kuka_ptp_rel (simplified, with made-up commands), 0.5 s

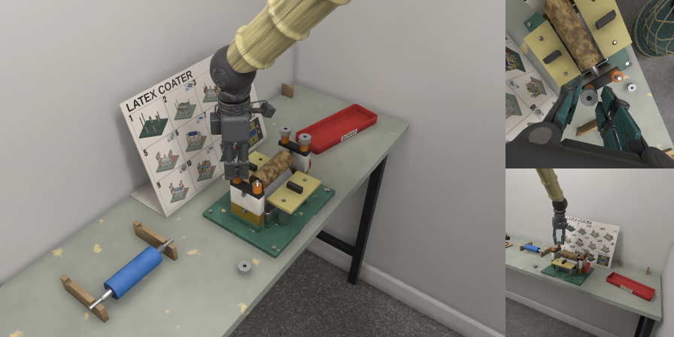R joints 145 -1 -9 102 8 -43 141, 747 -297 178, 0 -1 -100, -44 90 -1, 33. Torso joints 605. Base. Camera 432 397 792, 29 -72 -63, -93 -37 0

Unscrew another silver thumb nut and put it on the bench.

PTP_REL {A1 0.52, A2 6.02, A3 5.26, A4 -0.27, A5 -11.71, A6 -0.37, A7 -23.68}
GRIP(0.0)
